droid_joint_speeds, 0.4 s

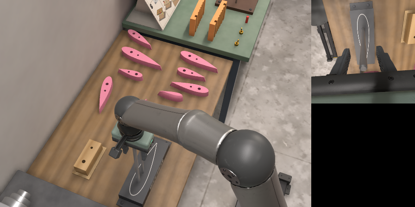R joints 9 19 -12 106 5 55 67, 492 -151 1006, 0 0 -100, 100 0 0, 50. Torso joints 507. Base. Camera 221 300 1985, 24 -53 -81, -92 -38 -2

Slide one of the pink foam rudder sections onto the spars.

[-0.01, -0.06, -0.01, -0.07, -0.02, 0.12, 0.01, 0.42, 0.001, 0.000, 0.000, 0.000]
